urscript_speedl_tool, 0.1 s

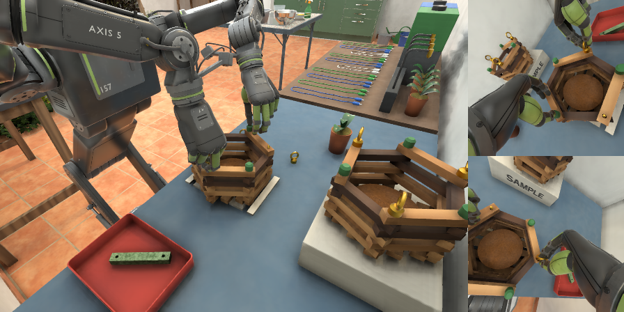R -72 333 415, -23 94 25, 60 34 -72, 0, tips 15 39 124, 23 50 124, 6 59 125, -10 43 56, -22 42 51. L 42 335 554, -1 100 0, -37 0 93, 34, tips 15 -23 124, 24 -71 125, 7 -71 125, -10 -40 66, -21 -39 60. Base. Camera 482, -2 62 78, 100 3 0

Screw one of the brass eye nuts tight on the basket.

speedl(in_tool([-0.001, 0.006, -0.001, 0.02, 0.47, 1.34]), a=5) # right
rq_move(255) # right
set_thumb([0.008, 0.009, -0.010]) # right
set_index([0.000, 0.000, 0.000]) # right
set_middle([-0.001, -0.004, -0.013]) # right
set_ring([0.000, 0.000, 0.000]) # right
set_little([0.000, 0.000, 0.000]) # right
speedl(in_tool([-0.004, 0.004, 0.000, 0.00, 0.00, 0.00]), a=5) # left
rq_move(167) # left
set_thumb([0.000, 0.000, 0.000]) # left
set_index([0.000, 0.000, 0.000]) # left
set_middle([0.000, 0.000, 0.000]) # left
set_ring([0.000, 0.000, 0.000]) # left
set_little([0.000, 0.000, 0.000]) # left
set_base([0.000, 0.000, 0.00])
